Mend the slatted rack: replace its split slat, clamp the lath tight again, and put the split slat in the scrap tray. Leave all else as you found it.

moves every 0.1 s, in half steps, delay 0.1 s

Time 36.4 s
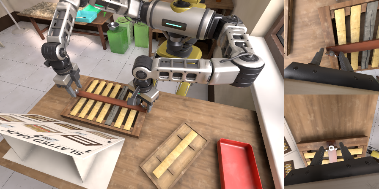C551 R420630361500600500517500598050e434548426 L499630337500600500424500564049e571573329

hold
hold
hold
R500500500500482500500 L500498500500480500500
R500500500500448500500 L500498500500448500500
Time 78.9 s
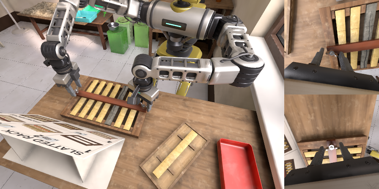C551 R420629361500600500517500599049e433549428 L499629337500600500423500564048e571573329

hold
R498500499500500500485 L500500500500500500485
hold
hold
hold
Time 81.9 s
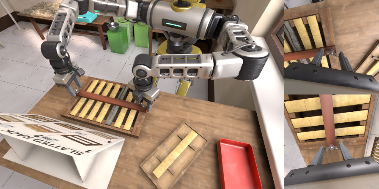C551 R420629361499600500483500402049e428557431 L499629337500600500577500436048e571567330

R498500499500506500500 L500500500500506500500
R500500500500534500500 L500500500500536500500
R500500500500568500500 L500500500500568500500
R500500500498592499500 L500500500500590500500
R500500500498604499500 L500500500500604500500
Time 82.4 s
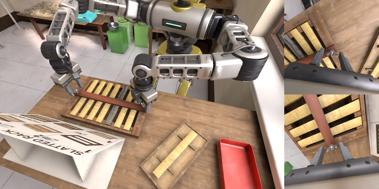C551 R420629361499600500449500414049e429556430 L499629337500600500549500413048e571567330

R500500500500608500500e505492498 L500500500500608500500
R500500500500608500500 L500500500500608500500
R500500500500608500500 L500500500500610500500
R500498500500610500500 L500500500500610500500
R500500500500610500500e506488496 L501500498500608500500
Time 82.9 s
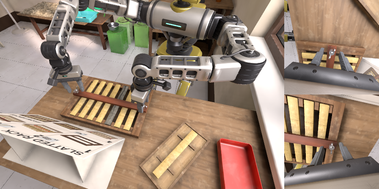C551 R420629361500600500400500499049e431553429 L499629337500600500450500413048e571570330

R500500500500608500500 L500500500499608502500
R500500500500608500500 L500500500499610502500
R500498500499610502500 L500500500500610500500
R499500502500610500500e507490498 L500500500500610500500
R499502502498608499500e499502504 L499500502500608500500
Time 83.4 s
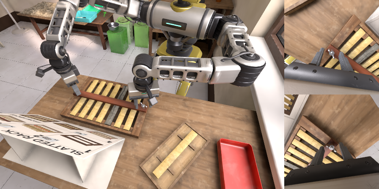C551 R420629361499600500449499586049e433548427 L499629337500600500400500499048e571572329

R500500500500598500500 L500500500500598500500
R501498498500584500500e497504501 L500500500500584500500
R501500498500550500500 L500500500500550500500
R499502502500516500500
hold
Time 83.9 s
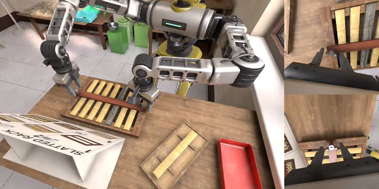C551 R420629361500600500518500598049e433549428 L499629337500600500423499564048e571573329

hold
R498500499500500500485 L500500500500500500485
hold
hold
hold
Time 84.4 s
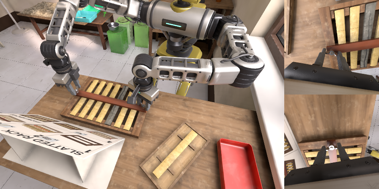C551 R420629361500600500518500598037e433549428 L499629337500600500423499564036e571573329

R502500501500494500500 L500500500500494500500
R502500501500464500500 L500500500500466500500
R502500501500432500500 L500500500500432500500
R502500501500410500500e489518507 L500500500500408500500e499488502
R500500500502396501500 L500500500501396498500
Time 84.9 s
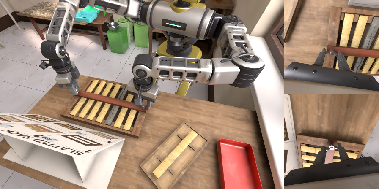C551 R420629361499600500482500598037e432549428 L499629337499600500406499533036e571573329

R500502500503392499500 L500500500501392498500
R500502500501392498500 L501500498500392500500
R500500500500392500500e488516509 L500500500500392500500
R500500500500390500500 L500500500500390500500
R500500500500390500500 L500500500500390500500
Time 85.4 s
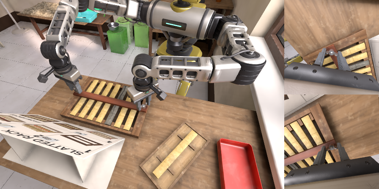C551 R420629361500600500411500545037e430554430 L499629337500600501416500445036e571570330

R500500500500392500500 L503500499500390500500
R499500502500392500500e494516506 L502498501500390500500
R499500502500390500500 L502498501501392498500
R500500500500390500500 L502500501501392498500
R500500500502392501500 L500500500500392500500
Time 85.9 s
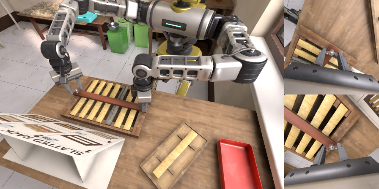C551 R420629361500600500423499437037e428557431 L499629337500600501516501401036e571569330

R500500500502402501500 L500500500500400500500e499486502
R500500500500416500500e503496499 L500500500500416500500
R500500500500450500500 L500500500501450498500
R500500500500484500500
hold
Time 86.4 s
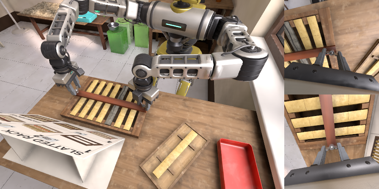C551 R420629361499600500483500402037e429557431 L499629337500600501577500436036e571567330

hold
R500500500500500500512 L500500500499500502512
hold
hold
hold
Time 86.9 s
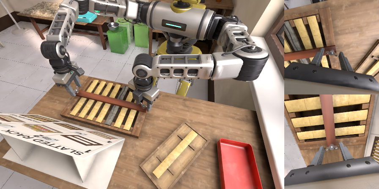C551 R420629361500600500483500401049e428557431 L499629337499600500577501436048e571567330

R500500500500506500500 L500500500500506500500
R500500500500536500500 L500500500500536500500
R500500500500568500500 L500500500500568500500
R501500498500590500500 L501500498498590499500
R501500498500604500500e503490497 L501500498498604499500
